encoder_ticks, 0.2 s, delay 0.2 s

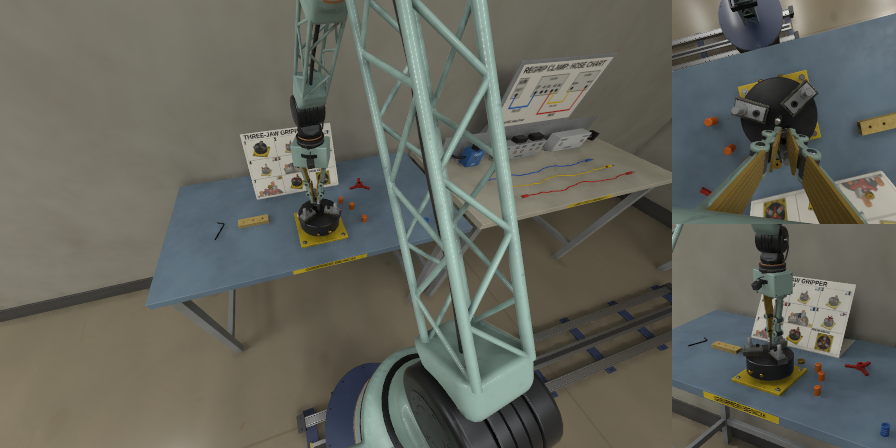R joints -7 36 110 0 34 29, 743 92 143, 0 0 -100, 36 93 0, 16. Torso joints 167. Camera 56 190 745, 65 -17 -74, -26 -97 0
1964,2456,3300,2045,2436,2373,16,167

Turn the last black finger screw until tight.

1963,2453,3301,2045,2436,2377,27,167
